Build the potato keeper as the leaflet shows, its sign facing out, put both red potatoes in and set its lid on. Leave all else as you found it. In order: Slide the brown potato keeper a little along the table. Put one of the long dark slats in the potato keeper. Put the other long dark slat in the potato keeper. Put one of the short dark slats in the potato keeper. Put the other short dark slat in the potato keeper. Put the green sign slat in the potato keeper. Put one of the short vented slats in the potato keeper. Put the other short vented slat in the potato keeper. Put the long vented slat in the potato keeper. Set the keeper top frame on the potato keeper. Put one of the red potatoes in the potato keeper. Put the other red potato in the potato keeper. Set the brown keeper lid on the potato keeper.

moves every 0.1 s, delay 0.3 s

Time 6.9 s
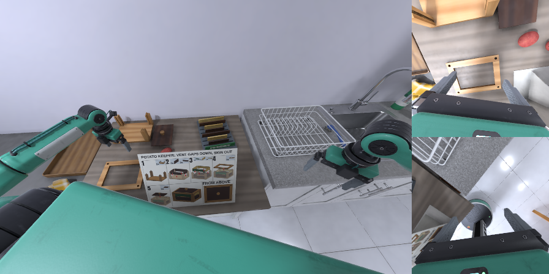C551 R604621296500600500582500443110e661568222 L389650350500600500597500474110e348595266 E515550

B498524431
B498522438
B498518446
B498514458
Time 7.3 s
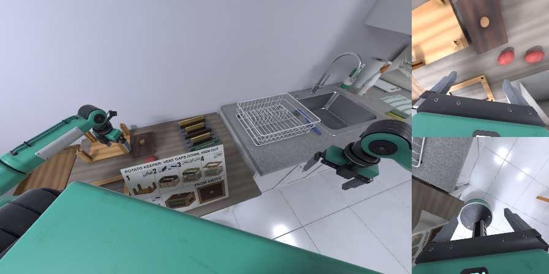C551 R604621296500600500582500443110e660568218 L389650350500600500597500474110e348595270 E515550

B499510471
B499506485
hold
hold
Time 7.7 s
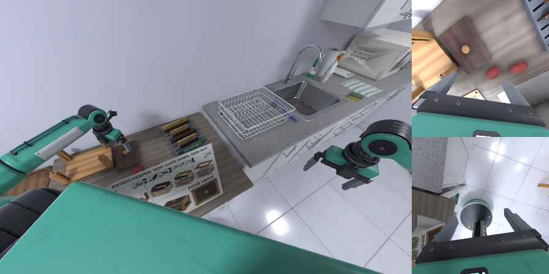C551 R604621296500600500582500443110e661568221 L389650350500600500597500474110e348595267 E515550

hold
hold
hold
hold
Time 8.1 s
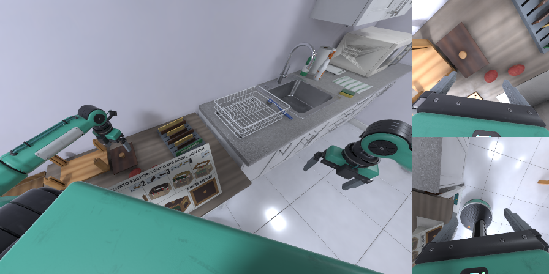C551 R604621296500600500582500443110e661568222 L389650350500600500597500474110e348595266 E515550

E510499
E535498
E569497
E600496
E618495
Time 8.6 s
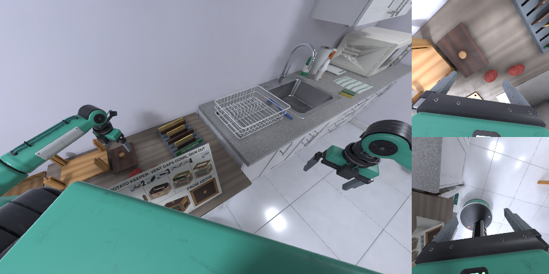C550 R606621294500600500581500441110e661568219 L391650352500600500596500472110e349595269 E516550

E620494
E604495
E572497
hold
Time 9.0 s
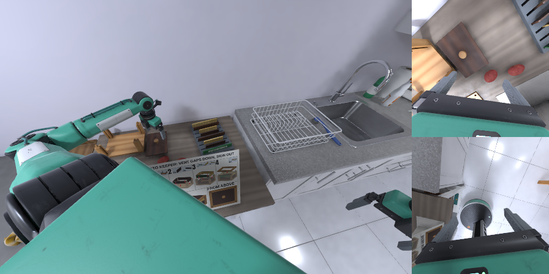C549 R624622245500600500550500414110e644569154 L451651385500600500577500436110e379595326 E540549

hold
hold
hold
hold
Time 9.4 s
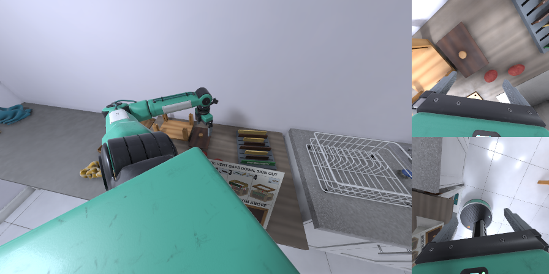C549 R623622207500600500522500402110e615569114 L501651392500600500554500416110e414596358 E557548

hold
L498499499500501500460
L494500502500503500460
L489501504500507500460
L483502507500511500474
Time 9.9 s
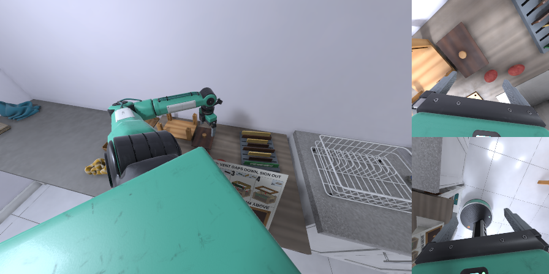C549 R623622206500600500521500402110e614569113 L502651392500600500552500415108e415596358 E558548

L479503509500515500500
L477503510500516500500
L476504510501516500500
L476504511501516500500
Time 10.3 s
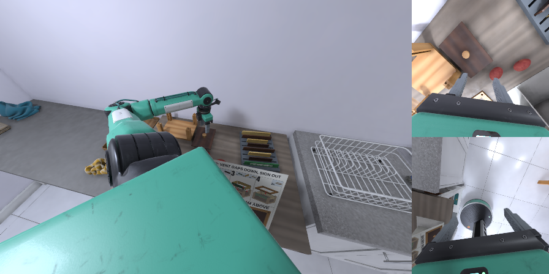C549 R623622206500600500521500402110e614569113 L496652395500600500538500408060e412596356 E558548

L477503510500516500500
L477503510500516500500
L476504510501516501500
L477504510501516501500
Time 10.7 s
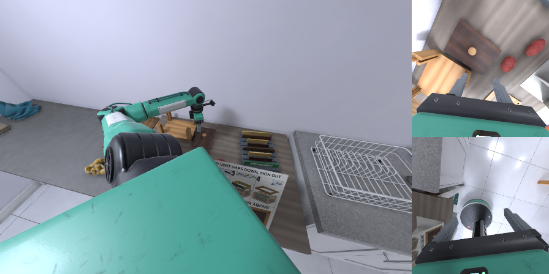C549 R623622206500600500521500402110e614569113 L486654400500600500515500401060e407597351 E558548

L478503509500516500500
L480502508500514500500
L482502507500512500500
L486502505500509500500
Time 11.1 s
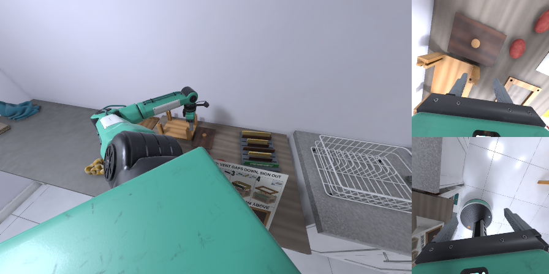C549 R623622206500600500521500402110e614569113 L478656405500600500493500400060e404597348 E558548

L490501503500506500500
L495500502
hold
hold
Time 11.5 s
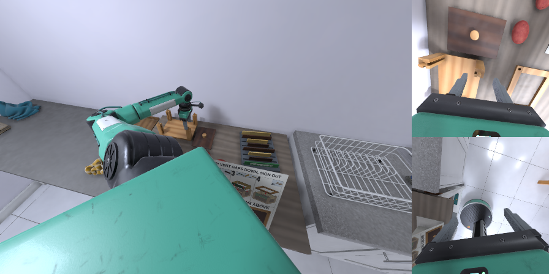C549 R623622206500600500521500402110e614569113 L471657408500600500477500403060e402597346 E558548

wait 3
L500498498
L500497497
L499498498
hold
